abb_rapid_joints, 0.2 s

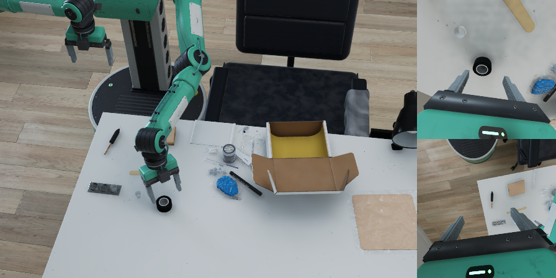R joints 110 9 -85 78 -72 102 -108, 576 48 335, 0 0 -100, 0 100 0, 110. L joints 75 16 -50 35 40 -86 51, 863 319 60, 21 17 -96, -63 77 0, 80. Torso joints 505. Camera 1870 673 1585, -63 -13 -77, -16 99 -4
T_ROB_R: MoveAbsJ [110.3,8.6,-84.7,78.2,-71.9,101.9,-107.6], vmax, fine, tool0;
T_ROB_R: g_MoveTo 110.0;
T_ROB_L: MoveAbsJ [74.8,15.5,-50.2,34.8,40.0,-86.1,50.7], vmax, fine, tool0;
T_ROB_L: g_MoveTo 80.0;
Set_torso [504.9];

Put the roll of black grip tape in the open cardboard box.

T_ROB_L: MoveAbsJ [75.6,13.7,-51.0,32.1,38.5,-83.8,50.9], vmax, fine, tool0;
